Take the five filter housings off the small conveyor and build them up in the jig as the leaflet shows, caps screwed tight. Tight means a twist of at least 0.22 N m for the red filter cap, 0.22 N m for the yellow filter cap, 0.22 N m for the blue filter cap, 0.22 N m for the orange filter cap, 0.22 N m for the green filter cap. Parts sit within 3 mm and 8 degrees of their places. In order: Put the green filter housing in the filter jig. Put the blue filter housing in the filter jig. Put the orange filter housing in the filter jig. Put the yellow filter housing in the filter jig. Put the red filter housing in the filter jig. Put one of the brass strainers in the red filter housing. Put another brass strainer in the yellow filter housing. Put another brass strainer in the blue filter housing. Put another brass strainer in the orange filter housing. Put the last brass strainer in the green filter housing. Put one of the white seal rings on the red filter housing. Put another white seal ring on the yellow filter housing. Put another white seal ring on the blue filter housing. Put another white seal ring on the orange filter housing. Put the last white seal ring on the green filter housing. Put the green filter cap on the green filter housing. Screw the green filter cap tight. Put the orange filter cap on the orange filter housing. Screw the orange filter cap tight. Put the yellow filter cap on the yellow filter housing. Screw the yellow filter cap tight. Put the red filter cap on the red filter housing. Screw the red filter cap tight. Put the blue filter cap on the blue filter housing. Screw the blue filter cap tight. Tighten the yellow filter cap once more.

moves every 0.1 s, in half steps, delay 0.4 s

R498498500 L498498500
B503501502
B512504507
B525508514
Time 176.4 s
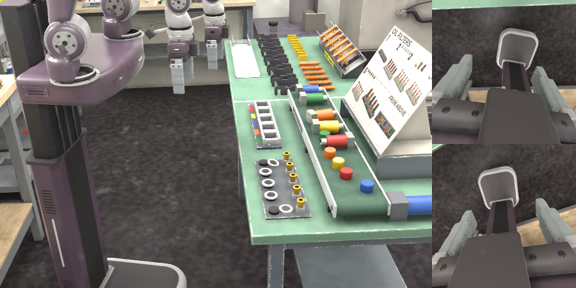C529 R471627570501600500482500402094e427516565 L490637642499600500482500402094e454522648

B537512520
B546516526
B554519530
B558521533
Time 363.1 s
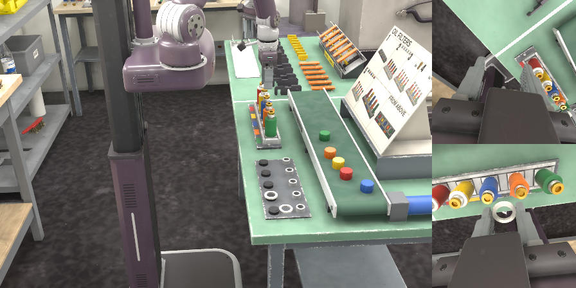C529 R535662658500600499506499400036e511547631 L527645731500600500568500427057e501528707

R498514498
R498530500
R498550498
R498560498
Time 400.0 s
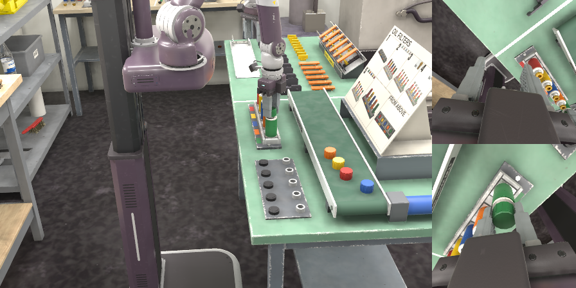C529 R536678629500600500420500440033e519555616 L527645731500600500568500427057e501528707

R499502496498612500500
R499504496498572500500
hold
hold
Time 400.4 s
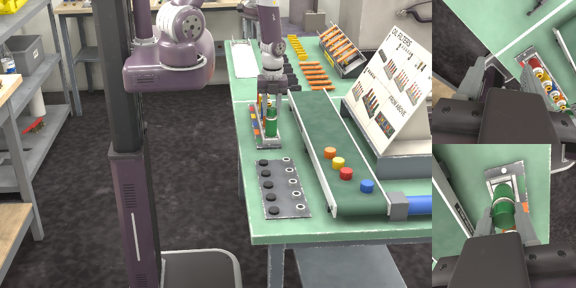C529 R537678629500600500403499523033e519555616 L527645731500600500568500427057e501528707

hold
R497504495500500500516
hold
hold
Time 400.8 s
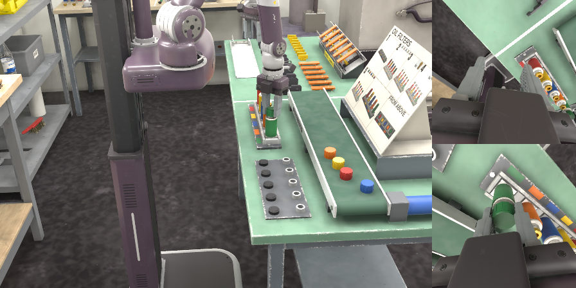C529 R537678629500600500421500562033e519555616 L527645731500600500568500427057e501528707

R497504495498500500500
hold
hold
hold
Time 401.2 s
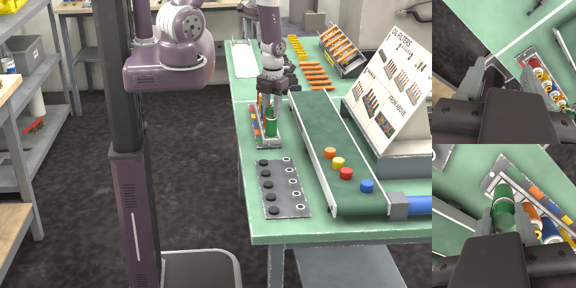C529 R537678629500600501421499562033e519555615 L527645731500600500568500427057e501528707

hold
R498496498500474500500
R498496498500428500500
R498496498502396500500e495500495 Le502500500
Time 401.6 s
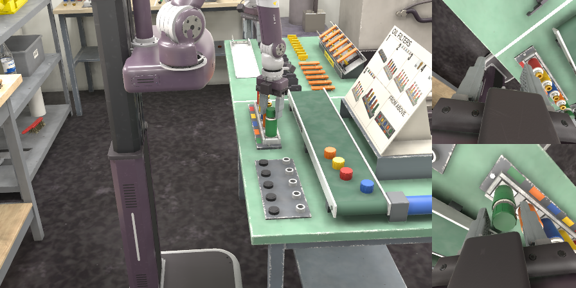C529 R537679629500600500421500562049e519555616 L527645731500600500568500427057e501528707

R498496498502384500500
R498496498502384500500
R498498498502382500500
R498498498500382502500
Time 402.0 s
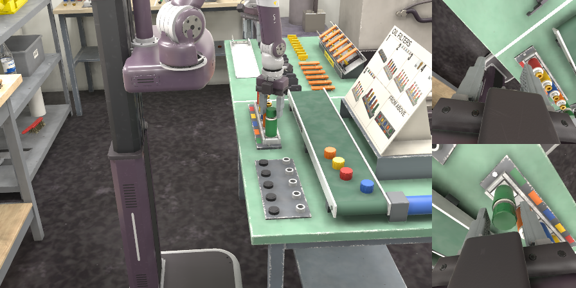C529 R537678629500600499405500532049e519555616 L527645731500600500568500427057e501527707

R498498498500384502500
R500498498502384500500
R498498498502384500500
R498498498500384500500
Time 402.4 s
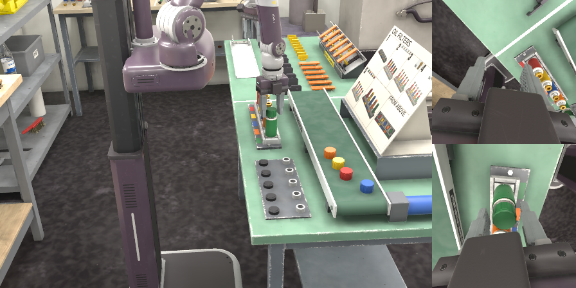C529 R537678629500600500414500450049e518555615 L527645731500600500568500427057e501527707

R498498498500382500500
R496500497500382502500
R496500497502384502500
R498498498502384500500
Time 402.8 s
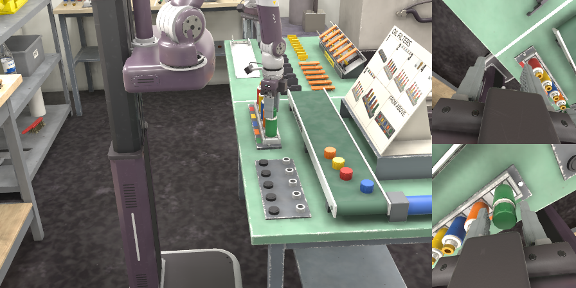C529 R537678629500600500492500400049e518554615 L527645731500600500568500427057e501527707

R498498498502384500500
R498498498500382500500
R498500498500382500500
R498500498502384500500
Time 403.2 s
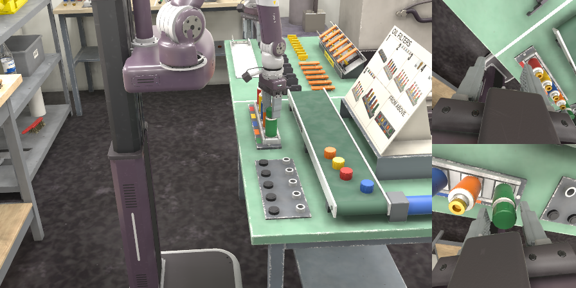C529 R537678629500600500570500429049e519554615 L527645731500600500568500427057e501527707

R498498498502384500500
R498498498500384500500
R498498498500384500500
R498498498502408500460
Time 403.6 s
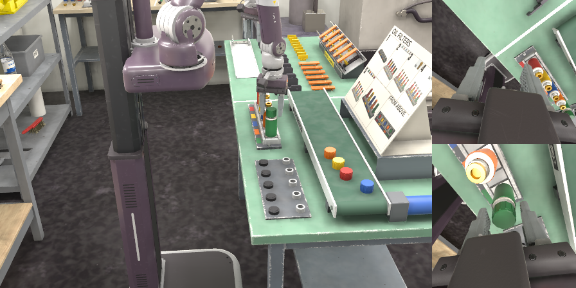C529 R537678629500600500600500496049e519555615 L527645731500600500568500427057e501527707

R498498498502454500460
R498500498500488500460
R498500498500500500490
R498500498500526500490
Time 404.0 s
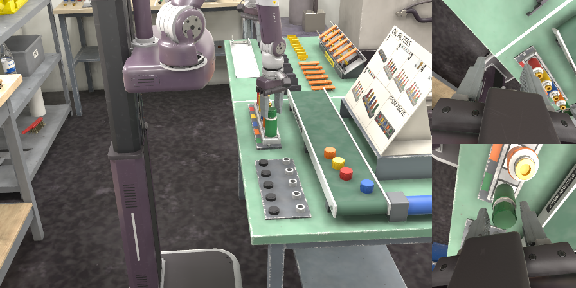C529 R537678629500600500566500575044e519554615 L527645731500600500568500427057e501527707

R498500498500572498490
R498500498498604498500
R500500498498616500500
R500500498500618500500
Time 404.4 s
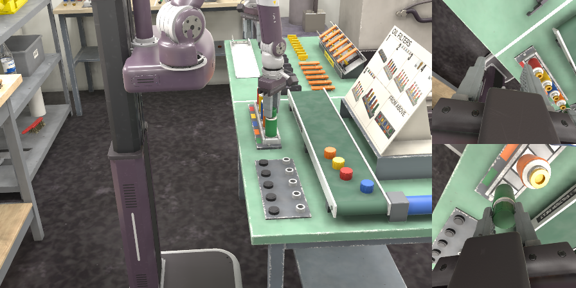C529 R537678629500600500563500578033e519554615 L527645731500600500568500427057e501527707

R500502498500618498500
R498502498498616498500
R500502498498616500500
R500502498498616500500
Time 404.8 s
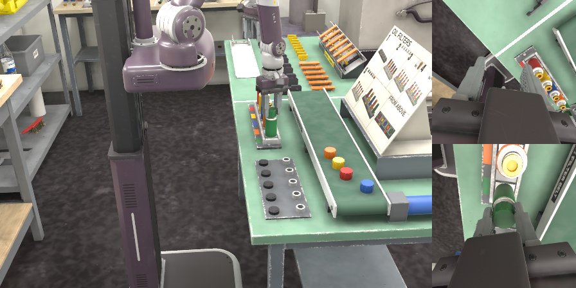C529 R537678629500600500599500514033e519554615 L527645731500600500568500427057e501527707

R500502498498618498500
R498502498498618498500
R498502498498616498500
R500502498500616500500
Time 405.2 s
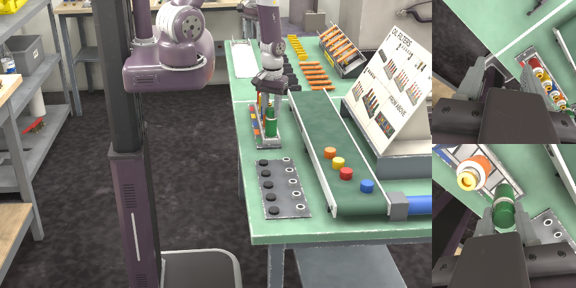C529 R537678629500600500576500435033e519554616 L527645731500600500568500427057e501527707

R501502496500616500500
R499502496498618500500
R498502498498618498500e494504499 Le502500500
R498502498498616498500
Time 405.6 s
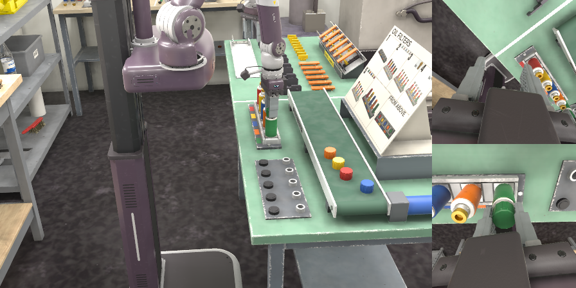C529 R537678629500600500490500401033e519554616 L527645731500600500568500427057e501527707

R498502498498616500500
R498502498498618500500
R498502498498618500500
R498502498500616498500
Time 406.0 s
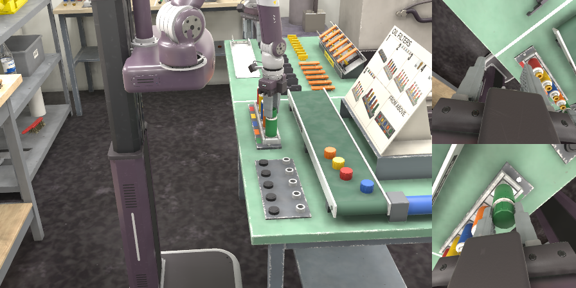C529 R537678629500600500425500434033e519555615 L527645731500600500568500427057e501527707

R498502498500616498500
R498502498498592500500
R498502498500546500500
hold
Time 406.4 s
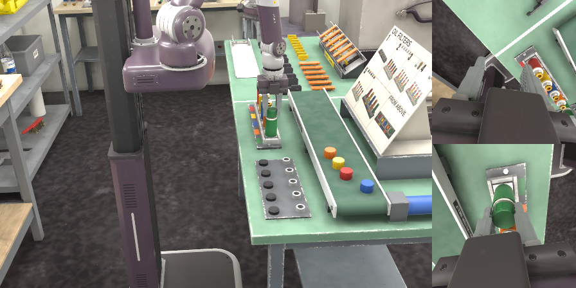C529 R537678629500600500401500514033e519555615 L527645731500600500568500427057e501527707

hold
R498502498500498500516
hold
hold
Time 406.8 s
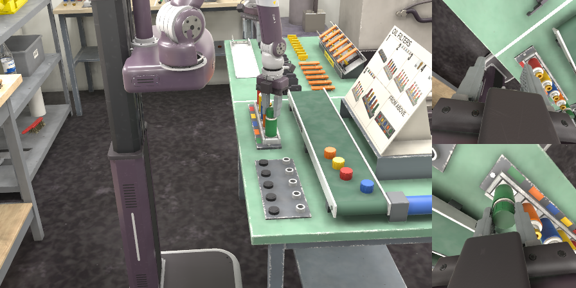C529 R537678629500600500422500562033e519555615 L527645731500600500568500427057e501527707

hold
R498498498500492500500
R498498498500452500500
R498498498500410500500
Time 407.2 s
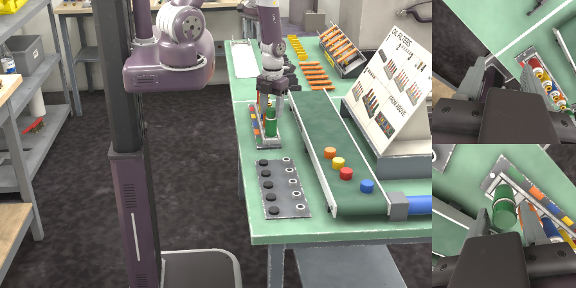C529 R537678629500600500421500562049e519555615 L527645731500600500568500427057e501527707

R498498498502388500500
R498498498502384500500
R498498498502384500500
R496498497500382500500
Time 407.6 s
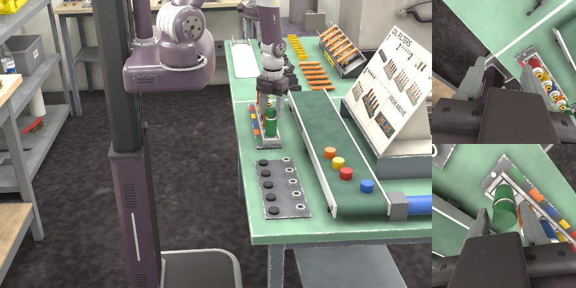C529 R537678629500600500409500542049e519555616 L527645731500600500568500427057e501527707

R496498497500382500500
R498498498502384502500
R498498498502384502500
R498498498500384500500
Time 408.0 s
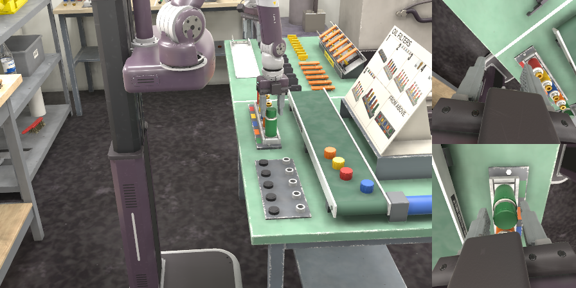C529 R537678629500600500409500460049e519555616 L527645731500600500568500427057e501527707

R498498498500382500500
R498498498502382500500
R498498498502384500500
R498498498500384500500
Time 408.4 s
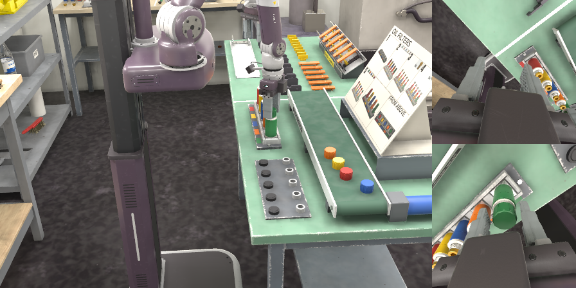C529 R537678629500600500471500404049e519555616 L527645731500600500568500427057e501527707

R498500498500384500500
R498500498500384502500
R498498498500384502500
R498498498502382500500
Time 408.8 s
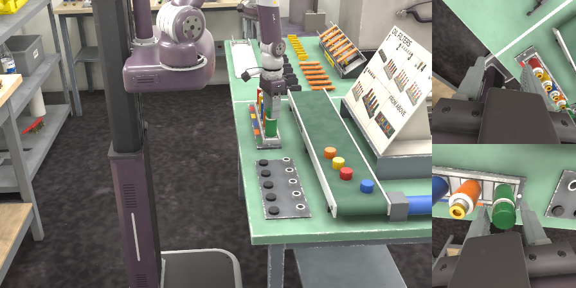C529 R537678629500600500553500415049e519554616 L527645731500600500568500427057e501527707

R498498498502382500500
R498498498502384500500
R498498498502384500500
R498500498500390500460
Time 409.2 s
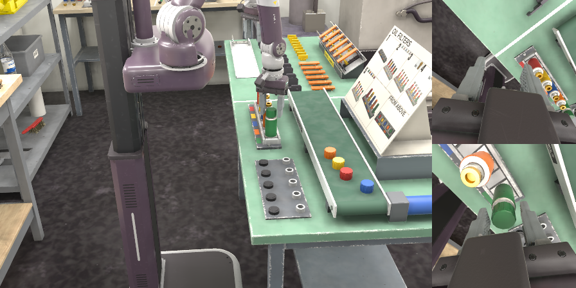C529 R537678629500600500599500485049e519555616 L527645731500600500568500427057e501527707

R498500498500430500460
R498498498500474500460
hold
R498498500500508500500
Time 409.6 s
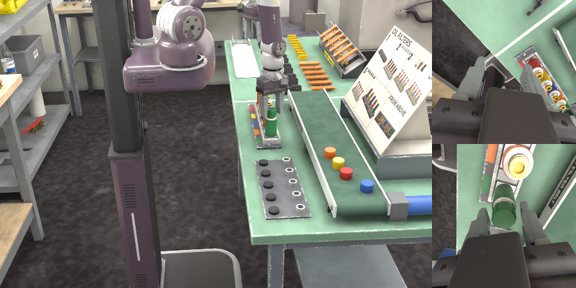C529 R537678629500600500577500564049e519555616 L527645731500600500568500427057e501527707

R498498500500548498500
R498498498500592498500
R498500498500614498500
R500500498500616500500
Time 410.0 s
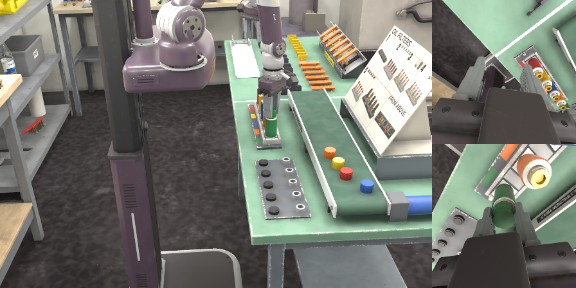C529 R537678629500600500562500579033e519555616 L527645731500600500568500427057e501527707

R500500498498616500500
R500500498498616498500
R500500498498616498500
R500500498500618498500
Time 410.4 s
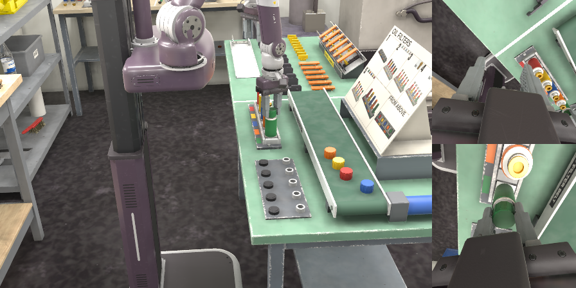C529 R536678629500600500597500525033e519555616 L527645731500600500568500427057e501527707

R500502498500618498500
R500502498498616498500
R500500498498616500500
R500502498498616500500
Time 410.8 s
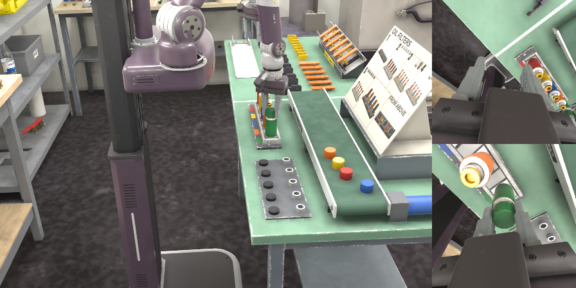C529 R536678629500600500582500443033e519555616 L527645731500600500568500427057e501527707

R499502496498618498500e494504497 Le502500500
R499502496498618498500
R499502496498616498500
R498500498498616500500
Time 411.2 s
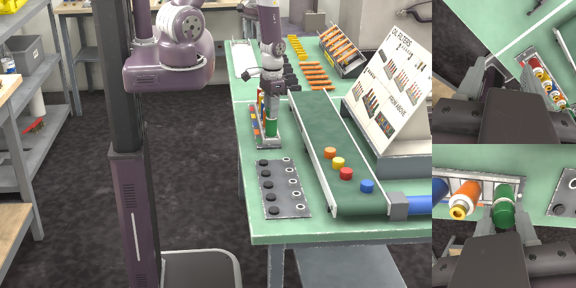C529 R537678629499600500511500401033e520555616 L527645731500600500568500427057e501527707

R498500498498616500500
R498500498498616500500
R499500496498618498500
R497500495498618498500
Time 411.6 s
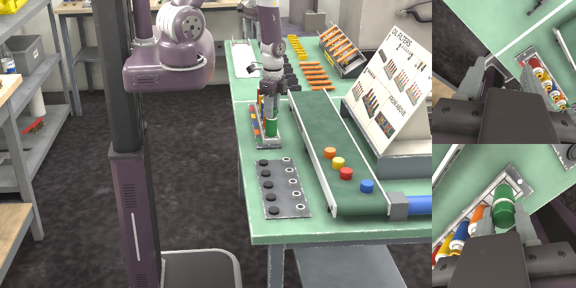C529 R537678629500600500432500427033e519555615 L527645731500600500568500427057e502527707

R497500495498616498500
R498500498500608500500
R498500498500570500500
hold
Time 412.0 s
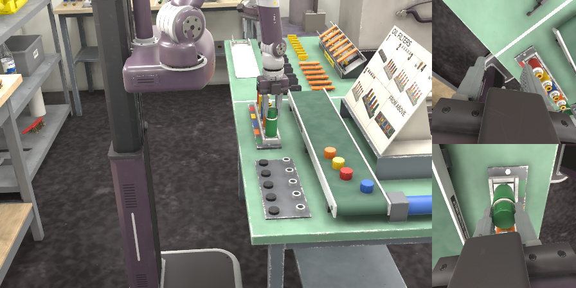C529 R537678629500600500400500504033e519555615 L527645731500600500568500427057e501527707

hold
R498500498500500500500
R498500498500500500516
hold
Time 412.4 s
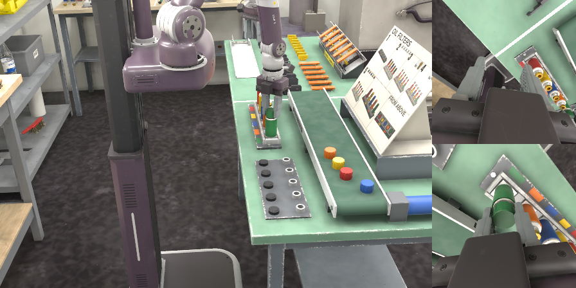C529 R537678629500600500421500562033e519555615 L527645731500600500568500427057e501527707

hold
hold
R498498498500492500500
R498498498500452500500
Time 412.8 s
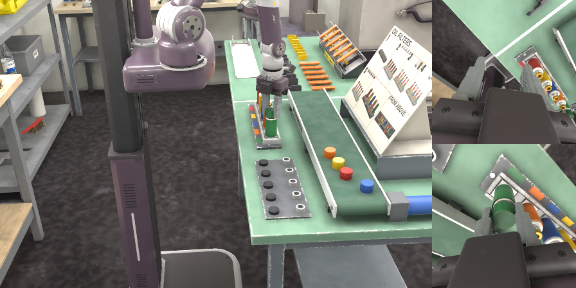C529 R537679629500600500421500562049e519555615 L527645731500600500568500427057e501527707

R498498498500410500500
R498498498502388500500
R498498498502384500500
R498498498502384500500
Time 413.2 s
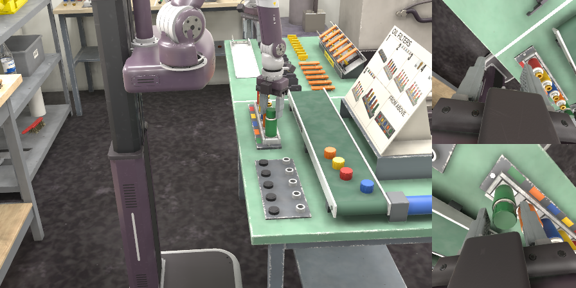C529 R537679629500600500418500557049e519555615 L527645731500600500568500427057e501527707

R498498498500382502500
R498498498500382502500
R498498498502384500500
R498498498502384500500
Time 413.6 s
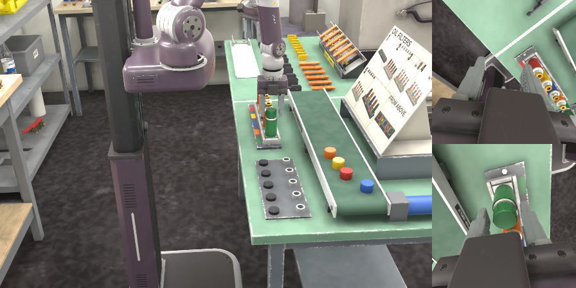C529 R537679629500600500402500480049e519555615 L527645731500600500568500427057e501527707

R498498498500384500500
R498498498500382500500
R498498498502382502500
R498500498502384502500
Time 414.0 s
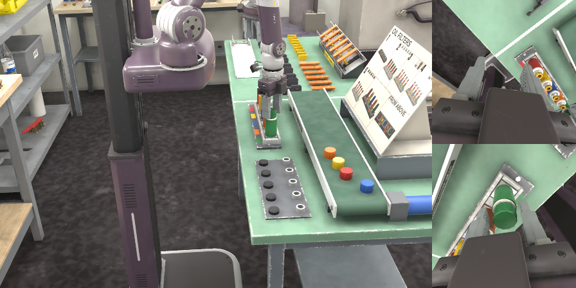C529 R537678629500600500451500413049e519555615 L527645731500600500568500427057e501527707

R498500498500384500500
R498498498500384500500
R498498500502384500500
R498498498502382500500
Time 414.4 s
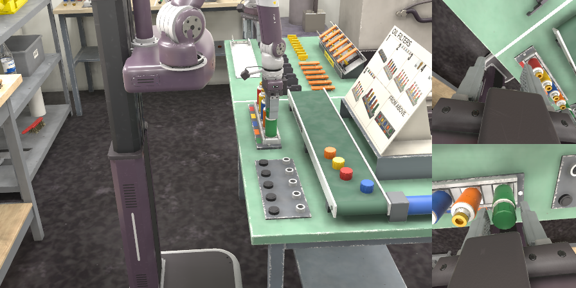C529 R537678629500600500534500406049e519555616 L527645731500600500568500427057e501527707

R498498498502382500500
R498498498500384500500
R498498498500384500500
R498498498502384500500
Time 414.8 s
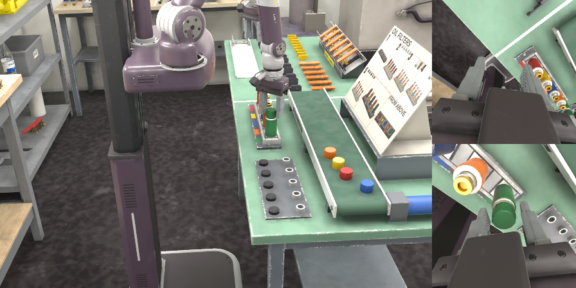C529 R537678629500600500593500464049e519555616 L527645731500600500568500427057e501527707

R498500498502392500460
R498500498500430500460
R498498498500474500467
R498498498500496500500
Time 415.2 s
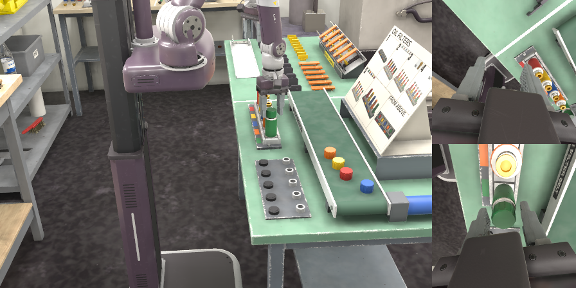C529 R537678629500600500588500547049e519555616 L527645731500600500568500427057e501527707

R498498498500508500500
R498500498500548500500
R498500498500592498500
R498500498498612498500
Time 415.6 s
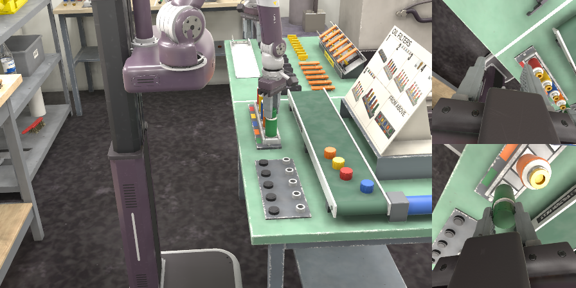C529 R537678629500600500562500579033e519555616 L527645731500600500568500427057e501527707

R498500498498616500500
R500500498498616500500
R500502498498618500500
R498502498498618498500
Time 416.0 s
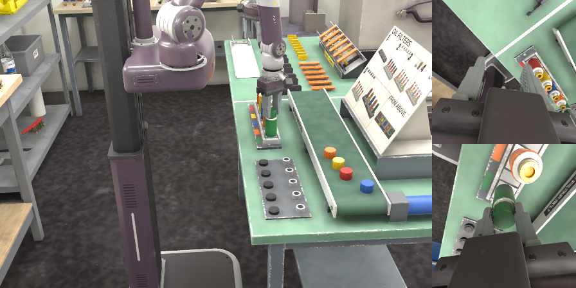C529 R536678629500600501589500545033e519555616 L527645731500600500568500427057e501527707

R498502498498616498500
R500502498500616500500
R501502496500616500500
R501502496498618500500
